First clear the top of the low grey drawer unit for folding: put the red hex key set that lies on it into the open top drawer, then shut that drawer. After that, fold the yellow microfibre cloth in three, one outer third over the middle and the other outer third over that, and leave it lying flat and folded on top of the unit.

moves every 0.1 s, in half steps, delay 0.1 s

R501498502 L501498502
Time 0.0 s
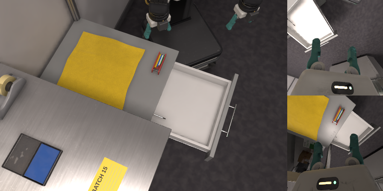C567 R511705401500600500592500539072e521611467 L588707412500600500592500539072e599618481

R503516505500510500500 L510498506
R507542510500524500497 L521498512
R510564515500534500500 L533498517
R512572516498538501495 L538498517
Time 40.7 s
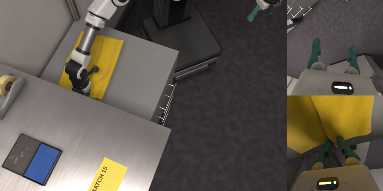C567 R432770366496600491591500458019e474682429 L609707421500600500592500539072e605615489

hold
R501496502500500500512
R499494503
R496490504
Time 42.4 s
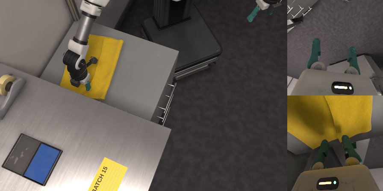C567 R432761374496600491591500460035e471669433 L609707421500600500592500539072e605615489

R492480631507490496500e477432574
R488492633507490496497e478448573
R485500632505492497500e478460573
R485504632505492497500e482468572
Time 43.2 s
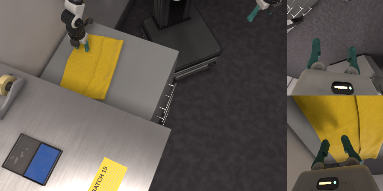C567 R427759422499600497595500470032e464648459 L609707421500600500592500539072e605615488

R484504631504494498500
R484504622504492498500
R491502585
hold
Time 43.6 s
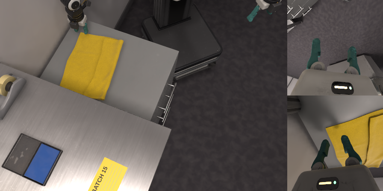C567 R424760445500600499597500474032e463646472 L609707421500600500592500539072e605615488

R501500506
hold
hold
R498512501
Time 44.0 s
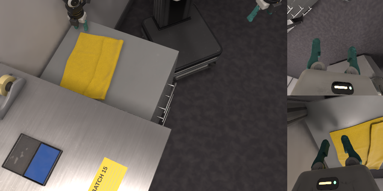C567 R424760447500600500597500475032e463646475 L609707421500600500592500539072e605615489

R494538501
R493554499500498500500
R496552500
R500536500
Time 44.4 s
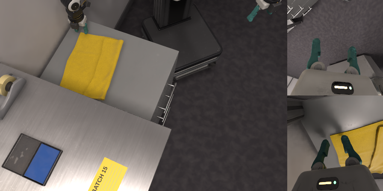C567 R423767447501600500597499475032e461650473 L609707421500600500592500539072e605615489

R501520502501500502500
R501510502
R501506502
R503504501500500500493
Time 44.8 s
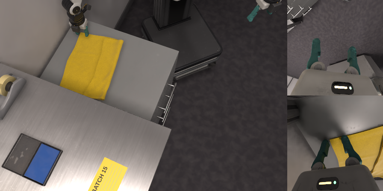C567 R423771447500600500597500475032e459654472 L609707421500600500592500539072e605615489

R504504500
R506504499500500500487
R508502498
R506502499501500502491
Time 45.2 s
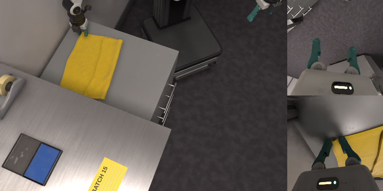C567 R423772447500600500597500475018e459655472 L609707421500600500592500539072e605615488

R509502500501500502491
R509502500500500500497
R509502500
R506502499
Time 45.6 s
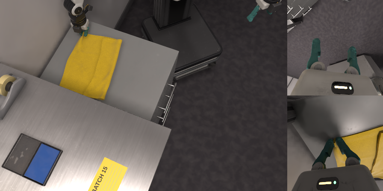C567 R424772447500600500597500475005e459654471 L609707421500600500592500539072e605615488

R508502498
R508502498
hold
R504502500
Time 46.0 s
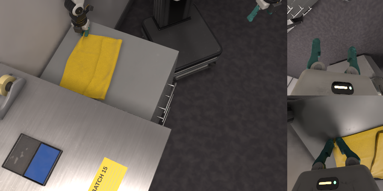C567 R425772447500600500597500475005e460654471 L609707421500600500592500539072e605615488

R504504500
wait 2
R517478498504486504500
R529454495508470507500
R538442492510460511500
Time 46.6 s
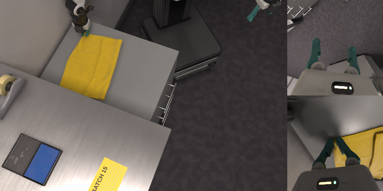C567 R427770446499600501598502480005e460653470 L608707421500600500592500539072e605615488

R541450493512458510500
R543462492512458510500
R541470493512460510500
R543476492511460508500
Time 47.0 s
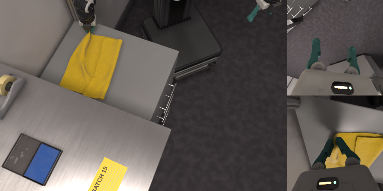C567 R434761445491599507599509507005e467641464 L609707421500600500592500539072e605615489

R543480492511460508500
R542484490512458510500
R540490491512458510500
R538494492512460510500
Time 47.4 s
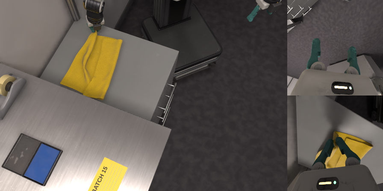C567 R442758443482598510593513534005e475635456 L609707421500600500592500539072e605615489

R538500495512460510500
R539504494512460510500
R542508495511460508500
R541510493511462508500
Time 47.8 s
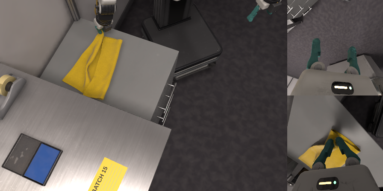C567 R449759442474596511580515558005e487634440 L609707421500600500592500539072e605615489

R538510492510460511500
R538516490511460513500
R538522490511462513526
R526518494506474508500
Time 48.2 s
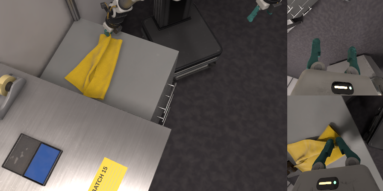C567 R456761440465593509562515577005e511646418 L609707421500600500592500539072e605615489

R513508498502488504536
R505498502
R505496502500500500500
R507490501
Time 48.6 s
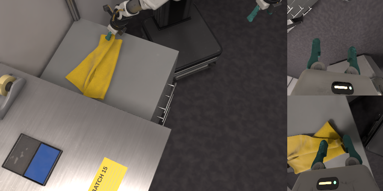C567 R459763440462592508555515582041e522654413 L609707421500600500592500539072e605615489

R507484501
R504486500
R503492501
hold
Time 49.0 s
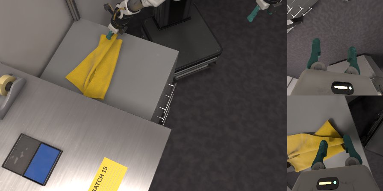C567 R460761439462592508555515582041e523651415 L609707421500600500592500539072e605615489

hold
hold
R505476502
R511456499500504500500
R515456499495516498500
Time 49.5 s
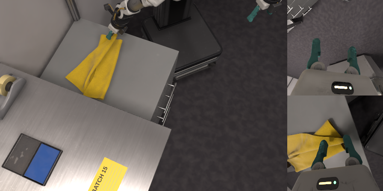C567 R460760439462592509555515582041e523650415 L609707421500600500592500539072e605615489

R513474498491530496500
R512490501488538495500
R510494497488540495500
R513496498487540495500
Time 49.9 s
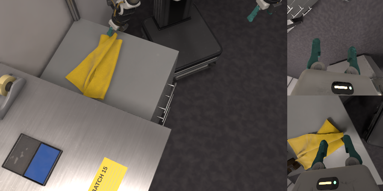C567 R463754439466593510567517572041e516637423 L609707421500600500592500539072e605615488

R510496497487540495500
R506496495488540495500
R496498488488540495500
R478500473487540495500
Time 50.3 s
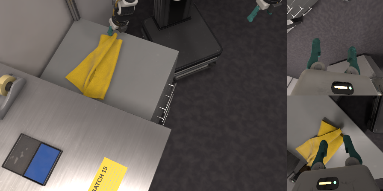C567 R464754438471595511584520551041e508632430 L609707421500600500592500539072e605615488

R461502461487540495497
R446502449486540494500
R442504446487538493496
R438506443486538494500
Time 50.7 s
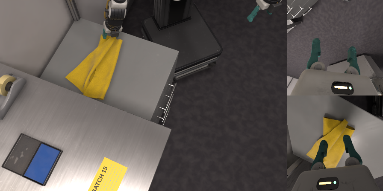C567 R458755431476597510595520525041e493631439 L609707421500600500592500539072e605615488

R438506443487540495500
R438506442487540495500
R438506443487540495500
R438506443487538495500
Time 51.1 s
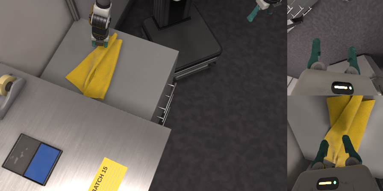C567 R446756420483598508598518498037e482636443 L609707421500600500592500539072e605615489

R438506442487540495497
R440506443487538495500
R438506442487540497496
R438506442487540497500
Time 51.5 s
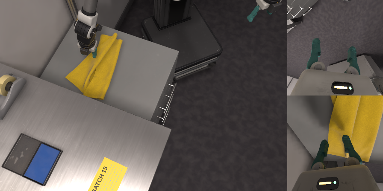C567 R435757409488599504595513472037e475644443 L609707421500600500592500539072e605615489

R438506442486540498500
R438506442485538496500
R438506442487538497500
R438506442487540497500
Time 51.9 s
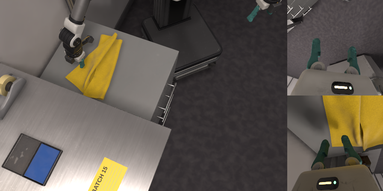C567 R423759397491600499585507447033e470656440 L609707421500600500592500539072e605615489

R441506444487538497497
R462504463490524498500
R483502484496510500500
hold
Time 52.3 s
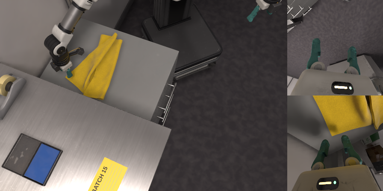C567 R412760388493600494570500429033e467671437 L609707421500600500592500539072e605615489

R503498501499500503500
R503498501
hold
hold
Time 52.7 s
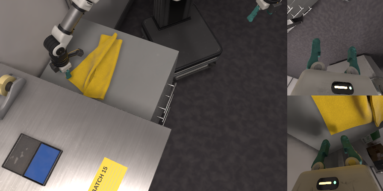C567 R412760387493599493569500428030e468671437 L609707421500600500592500539072e605615489

R504514503500496500500
R506540504501488502500
R506556504501484502500
R504552503
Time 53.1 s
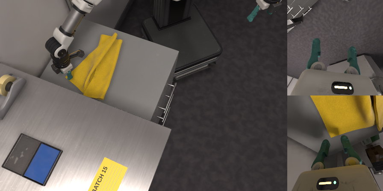C567 R412765387492599493573501431030e468674437 L609707421500600500592500539072e605615489

R501536502
R501522502
R501510502
R502506504
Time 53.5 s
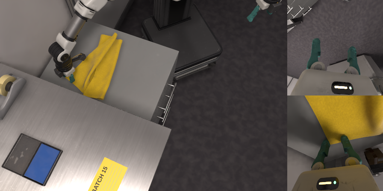C567 R412771387492599493575501434030e468681436 L609707421500600500592500539072e605615489

R503506501500500500490
R504504500500500500490
R506504499
R507504496
R507504496
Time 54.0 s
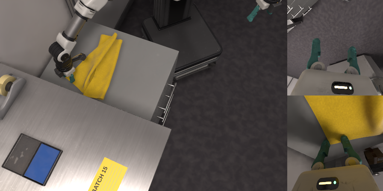C567 R412771387492599492575501433029e468681436 L609707421500600500592500539072e605615488

R505502497503500501490
R507502496
R507502496500500500500
R508502498500500500493
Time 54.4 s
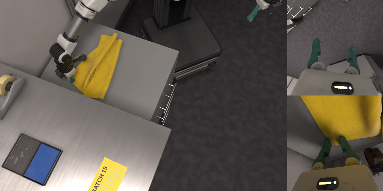C567 R414772386492599493575501434015e468681436 L609707421500600500592500539072e605615488

R506502499
R506502499500500500495
hold
hold
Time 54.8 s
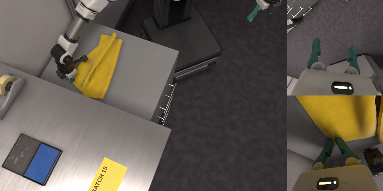C567 R415772385493599493575501434003e468681435 L609707421500600500592500539072e605615489

R503502501
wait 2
R513476491500514504500
R526452480499528512500
R539440474499536516500
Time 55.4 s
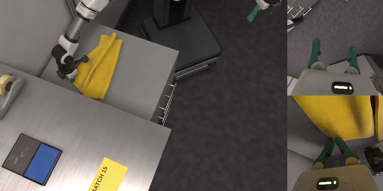C567 R416770384491599493572502430003e469679435 L609707421500600500592500539072e605615489

R541446475499538516500
R544460476498540514500
R546470475498540514500
R547478477498540514500
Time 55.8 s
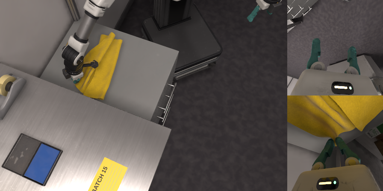C567 R424761379479598496551507415003e476665429 L609707421500600500592500539072e605615489

R544486480499540516500
R542494481499540516500
R541502484499540516500
R542506481497540517500
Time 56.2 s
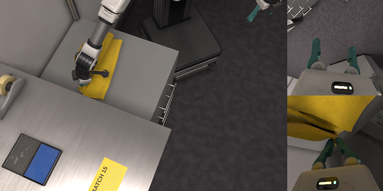C567 R432759375469595501527510404003e487661421 L609707421500600500592500539072e605615489

R539510480497540517500
R537516471498536514500
R530520467499530512527
R521514474499518507500
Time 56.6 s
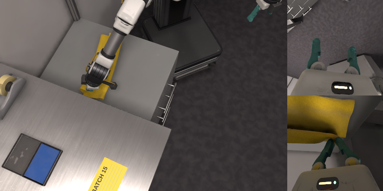C567 R439762370461592509501510401003e498665415 L609707421500600500592500539072e605615489

R511504490499508503537
R504496500
R505492502
R506488499
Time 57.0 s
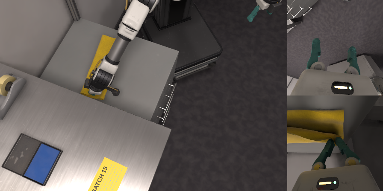C567 R441763368460591511495510401004e500670413 L609707421500600500592500539072e605615489

R506482499
R504486500
R504492503
hold
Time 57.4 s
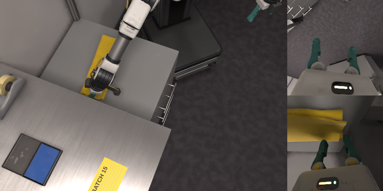C567 R442761367460591511496510401040e501668413 L609707421500600500592500539072e605615489

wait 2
R509470500
R518444500
R542428508
R564432522500500500503
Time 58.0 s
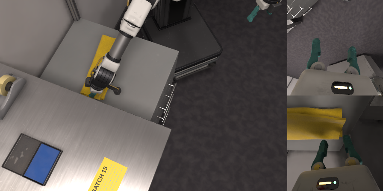C567 R443757367460591511496510401040e503664413 L609707421500600500592500539072e605615489

R585440532500500496500
R597448537497500490513
R604456538496502479500
R607460536494502470518
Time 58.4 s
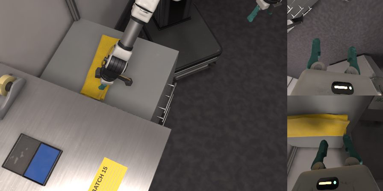C567 R457746372462592509496509400044e512648417 L609707421500600500592500539072e605615489

R606460534492502462500e492426555
R605462532489502461510e484432557
R605462531489502461500
R599464529492502462500
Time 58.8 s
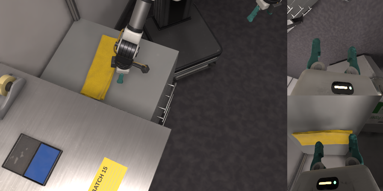C567 R476738378482598504497504400072e513634427 L609707421500600500592500539072e605615489

R568476520496502473500
R532488511497502486500
hold
hold
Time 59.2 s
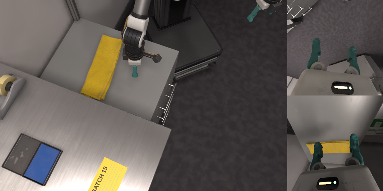C567 R490734382499600500496500400072e512627434 L609707421500600500592500539072e605615488

hold
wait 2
R500498504
hold
hold
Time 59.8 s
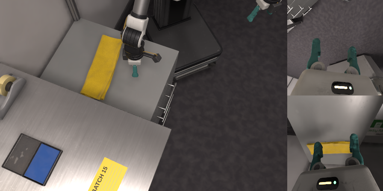C567 R490734382500600500496500400072e512627434 L609707421500600500592500539072e605615489

hold
hold
hold
hold
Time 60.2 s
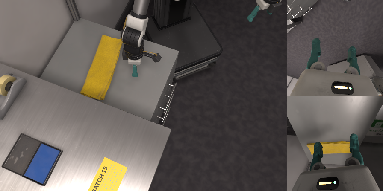C567 R490734382500600500496500400072e512627434 L609707421500600500592500539072e605615489

hold
hold
hold
hold
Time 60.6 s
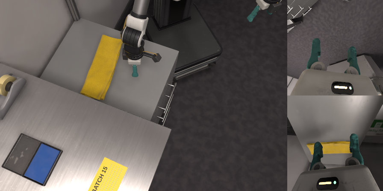C567 R490734382500600500496500400072e512627434 L609707421500600500592500539072e605615489

done
